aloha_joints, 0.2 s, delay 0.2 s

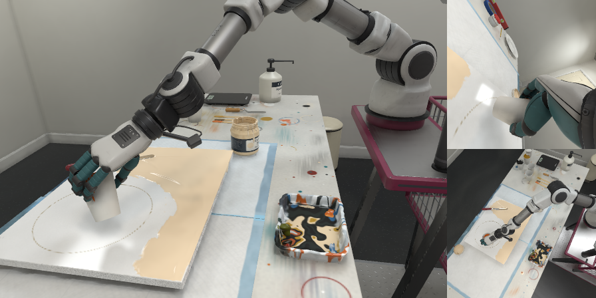R joints -24 56 29 76 -122 15 64, 931 449 904, 56 -1 -83, 31 93 20, 53, tips 16 12 124, 21 79 125, 4 82 125, -13 82 122. Camera 587 928 1230, 19 -89 -42, -98 -19 -4
[-0.414, 0.980, 0.511, 1.326, -2.137, 0.266, 1.125, 0.55, 0.016, 0.012, 0.124, 0.021, 0.079, 0.125, 0.004, 0.082, 0.125, -0.013, 0.082, 0.122]

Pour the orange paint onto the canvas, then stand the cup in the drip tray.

[-0.370, 0.987, 0.505, 1.293, -1.992, 0.088, 1.135, 0.40, 0.016, 0.025, 0.123, 0.020, 0.071, 0.124, 0.004, 0.077, 0.124, -0.013, 0.082, 0.122]
